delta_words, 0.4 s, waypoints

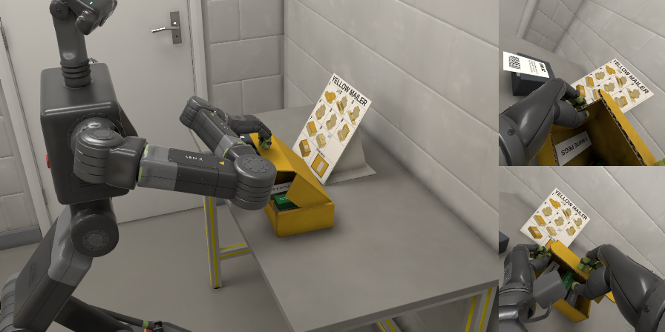R -8 783 1413, 31 94 15, 85 -35 39, 30, tips 15 24 124, 21 69 126, 4 70 125, -12 70 122, -28 71 109. L 33 866 1534, 97 22 10, 10 0 -100, 0, tips 14 -38 124, 21 -51 125, 5 -51 124, -12 -51 120, -27 -49 110. Base. Camera 1802, -1 51 86, 100 3 0

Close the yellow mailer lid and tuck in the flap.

R down 3 tipaway 0 close 1t500499500i500501500m500499500r500500500l500500500 L up 1 tipaway 0t506482493i499508497m500503498r501503499l500500500 B500500500
